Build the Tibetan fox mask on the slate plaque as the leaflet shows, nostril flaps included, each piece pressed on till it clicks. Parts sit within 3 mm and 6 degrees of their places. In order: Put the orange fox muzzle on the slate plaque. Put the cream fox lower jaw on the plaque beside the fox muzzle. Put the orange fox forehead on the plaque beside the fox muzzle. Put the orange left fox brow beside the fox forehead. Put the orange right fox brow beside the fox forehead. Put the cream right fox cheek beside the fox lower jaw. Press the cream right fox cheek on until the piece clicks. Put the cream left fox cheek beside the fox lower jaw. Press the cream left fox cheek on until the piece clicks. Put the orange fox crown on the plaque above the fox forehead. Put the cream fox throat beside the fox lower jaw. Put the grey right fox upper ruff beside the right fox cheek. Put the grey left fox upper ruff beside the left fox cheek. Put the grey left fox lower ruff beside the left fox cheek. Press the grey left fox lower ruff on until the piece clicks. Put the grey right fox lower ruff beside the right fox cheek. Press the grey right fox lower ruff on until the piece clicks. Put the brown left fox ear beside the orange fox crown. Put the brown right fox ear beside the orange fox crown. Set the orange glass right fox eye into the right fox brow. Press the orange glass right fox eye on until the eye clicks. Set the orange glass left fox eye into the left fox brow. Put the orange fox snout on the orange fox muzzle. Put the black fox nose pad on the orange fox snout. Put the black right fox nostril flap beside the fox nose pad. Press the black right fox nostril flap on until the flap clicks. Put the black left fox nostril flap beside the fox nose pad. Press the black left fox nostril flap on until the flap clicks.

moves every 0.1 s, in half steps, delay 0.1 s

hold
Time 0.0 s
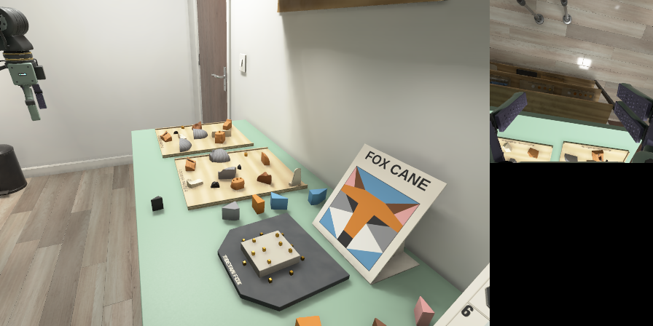C527 R347563446500600500446500584120e264534430

Re503512511
Re505532525
Re514544537
Re511534528
hold
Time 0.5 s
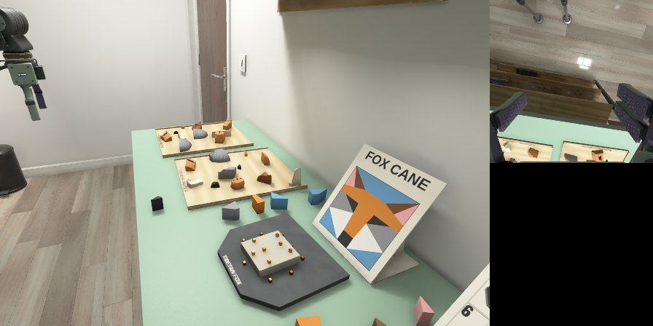C527 R347563446500600500446500584120e266541436

hold
hold
B503500501
B511500504
B522500508
B534500512
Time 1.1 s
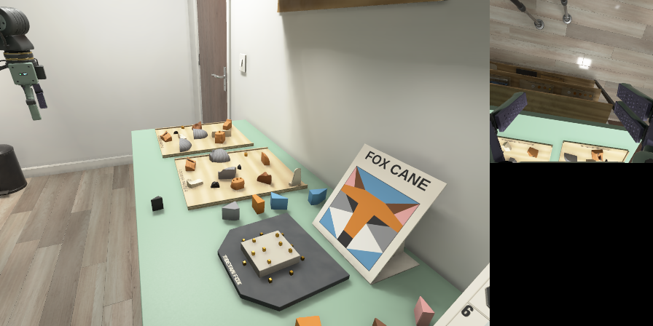C527 R348563447500600500446500584120e267541437

B543501515
B551501518
B557501520
B563501522
B566501523
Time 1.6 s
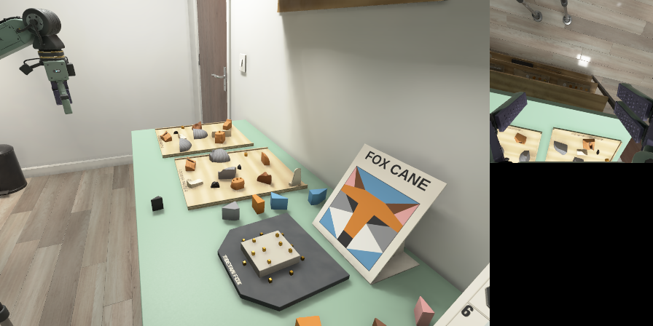C527 R361563465500600500441500581120e281541450

B569501524
B569502524
B569502524
B565501523
B560501521
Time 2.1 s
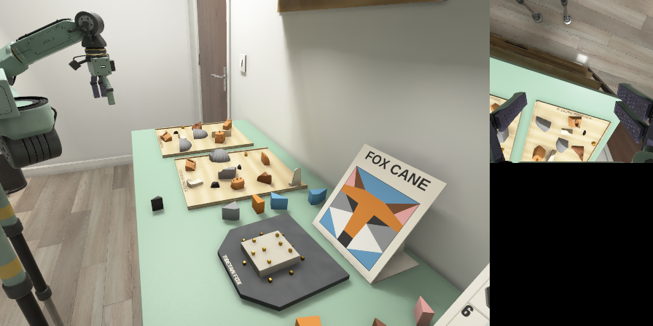C527 R379563493500600500434500575120e301541471

B554501519
B546501516
B536500513
B527500510
B517500506
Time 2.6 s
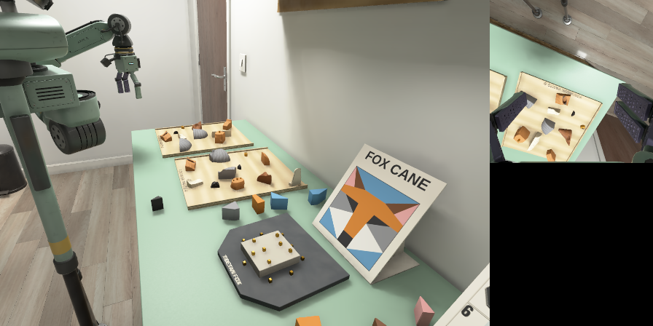C527 R391563515500600500429500571120e314541488

hold
hold
R501498499500498500460 B500500500
R513502501500484500460e504472487
R527504502500468500460e509456483
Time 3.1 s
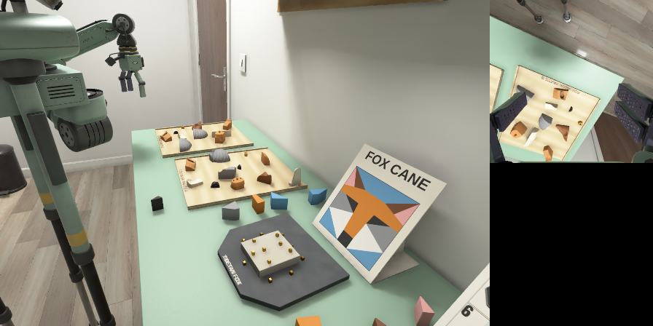C527 R393563518500600500428500569119e316541491

R538504499500452500460e520460497
R548506500500440500460e530478521
R555508505500434500460e535494538
R557508503501432499460e536500543
R555506502501430499464e538504544
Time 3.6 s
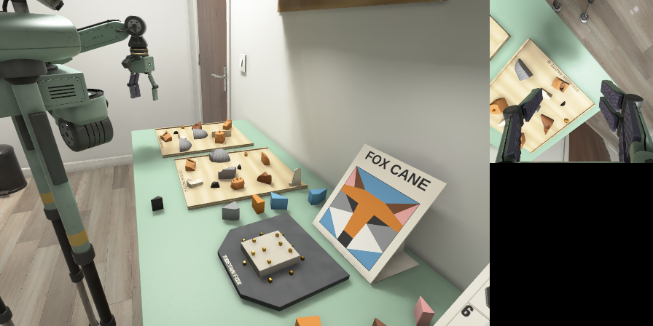C527 R404565519500600499405500531080e323533494

R557508500501428499500e542502543
R555510502500432500500e541498536
R557510503500430500500e544498536
R555510502501430499500e544502536
R557510500501430499500e544498533
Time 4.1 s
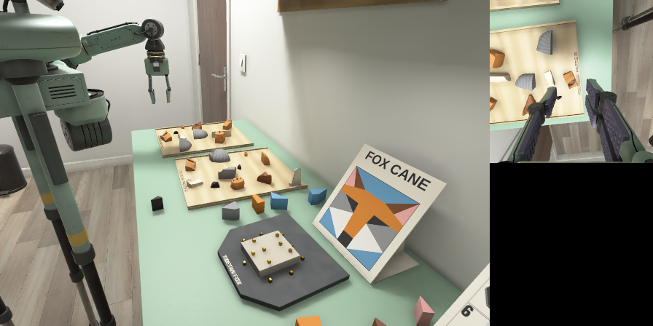C527 R419567520499600500405499468044e334533504

R557512500500430497500e545496529
R555512502501430499500e545494523
R557514503501430499500e544480513
R555514502500430500500e544482513
R555516502500430500500e545490517
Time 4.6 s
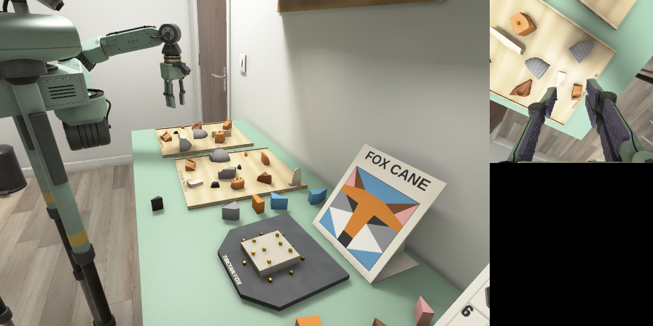C527 R434570520500600500444500417044e347530511

R554518503501434499500e542480506
R538512502501452499500e526468492
R516504499e507478490
R503498500500496497500
R499500501
